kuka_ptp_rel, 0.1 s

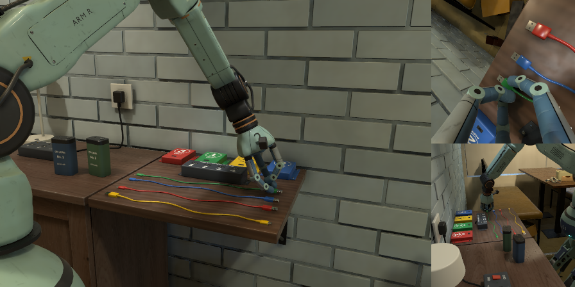R joints 26 40 92 -40 36 -77, 454 -355 826, -5 -47 -88, 10 88 -47, 11, tips 0 12 127, 14 9 149, -10 5 147. Torso joints 230. Base. Camera -417 -411 1159, 94 22 -26, 23 -97 1

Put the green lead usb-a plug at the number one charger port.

PTP_REL {A1 0.48, A2 0.20, A3 -0.42, A4 0.24, A5 -0.06, A6 -0.69}
GRIP(12.0)
SET_thumb({thumb_x 0.0, thumb_y -0.5, thumb_z 0.9})
SET_middle({middle_x -0.3, middle_y 1.2, middle_z -1.0})
